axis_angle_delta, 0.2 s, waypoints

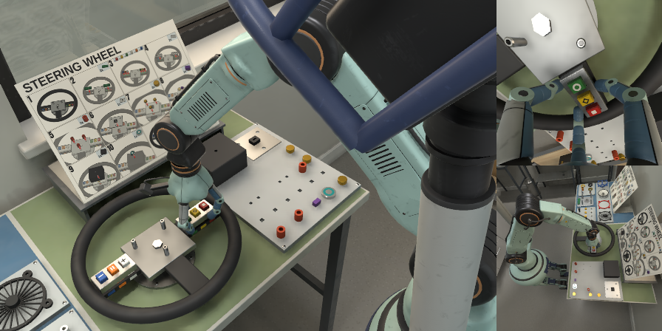R 472 93 58, 0 0 -100, 42 -91 0, 52, tips 0 -35 147, 30 18 147, -29 15 146. Base. Camera -84 494 823, 51 -53 -68, -75 -66 -5

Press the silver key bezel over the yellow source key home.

position: 0.1 -0.1 0.2; rotation: 0.13 -0.51 -0.85 0.1; gripper: 3.7; thumb: 0.0 0.5 -0.1; index: -0.5 -0.3 -0.1; middle: 0.4 -0.1 -0.1
base: 0.0 0.0 0.0
